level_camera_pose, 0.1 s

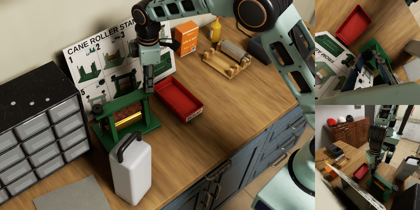R -18 869 808, 0 100 0, 17 0 -99, 35. Base. Camera 1876, 1 77 63, 100 -1 0
R495717452500600500517500401035 B500500500

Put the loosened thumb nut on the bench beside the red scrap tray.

R495717452500600500517500402000
